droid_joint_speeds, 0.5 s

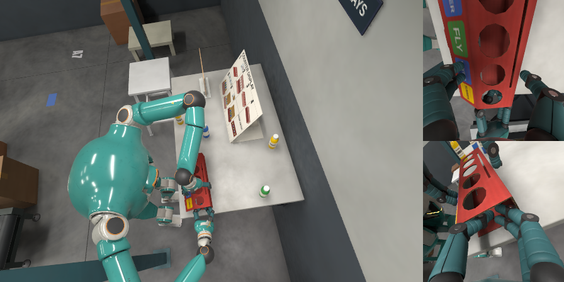R joints 71 83 -70 117 148 -40 24, 386 -113 847, -12 87 -47, 92 -8 -38, 0, tips 0 -7 145, 12 10 147, -12 9 146. L joints 133 34 -96 116 -83 69 117, 363 -39 883, 11 1 -99, 98 17 11, 98, tips 0 57 145, 12 -58 146, -12 -59 146. Torso joints 406. Base. Camera 516 -282 1928, -8 43 -90, 100 1 -8

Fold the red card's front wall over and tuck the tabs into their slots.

[0.00, 0.00, 0.00, 0.00, 0.00, 0.00, 0.00, 0.79, 0.000, -0.006, 0.003, 0.000, 0.000, 0.000, 0.000, 0.000, 0.000, 0.02, -0.04, -0.04, 0.03, -0.10, 0.00, 0.10, 0.26, 0.000, -0.003, -0.001, 0.000, -0.007, 0.000, 0.000, -0.007, -0.002, 0.000, 0.000, 0.000, 0.000]
